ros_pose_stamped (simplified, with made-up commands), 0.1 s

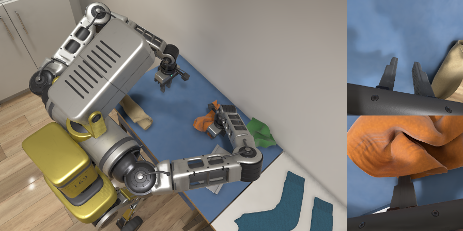R 484 -241 814, 1 1 -100, 99 -11 1, 0. L 461 60 913, 0 0 -100, -100 0 0, 28. Base. Camera -84 -361 1789, 45 28 -85, 67 -73 11
right_pose: {position: {x: 0.4844, y: -0.2408, z: 0.8137}, orientation: {x: 0.745, y: 0.668, z: 0.007, w: 0.002}}
right_gripper: {position: 0.0000}
left_pose: {position: {x: 0.4611, y: 0.0596, z: 0.9125}, orientation: {x: -0.706, y: 0.708, z: 0.000, w: 0.002}}
left_gripper: {position: 0.0275}
base: {forward: 0.0000, left: 0.0000, turn_left: 0.000}

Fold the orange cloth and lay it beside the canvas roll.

right_pose: {position: {x: 0.4735, y: -0.2438, z: 0.8107}, orientation: {x: 0.745, y: 0.667, z: 0.003, w: 0.000}}
left_pose: {position: {x: 0.4612, y: 0.0593, z: 0.9126}, orientation: {x: -0.706, y: 0.708, z: 0.000, w: 0.002}}
base: {forward: 0.0001, left: 0.0000, turn_left: 0.000}
